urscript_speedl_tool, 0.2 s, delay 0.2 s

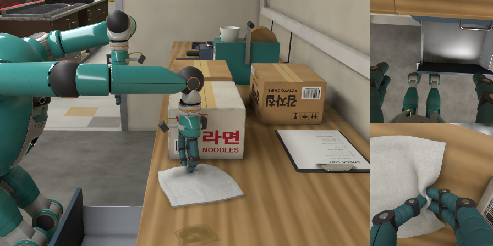R 14 502 1031, 0 100 -2, -30 2 95, 0, tips 0 -15 144, 12 0 145, -12 0 145. L -209 393 1346, 0 100 0, 0 0 -100, 126, tips 0 75 145, 12 -74 147, -12 -74 147. Camera 1387, 0 35 94, 100 0 0

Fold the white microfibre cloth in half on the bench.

speedl(in_tool([-0.002, -0.114, -0.020, 0.04, -0.21, -0.08]), a=5) # right
rq_move(255) # right
set_thumb([0.000, 0.000, 0.000]) # right
set_index([0.000, 0.000, 0.000]) # right
set_middle([0.000, 0.000, 0.000]) # right
speedl(in_tool([0.000, 0.000, 0.000, 0.00, 0.00, 0.00]), a=5) # left
rq_move(0) # left
set_thumb([0.000, 0.000, 0.000]) # left
set_index([0.000, 0.000, 0.000]) # left
set_middle([0.000, 0.000, 0.000]) # left
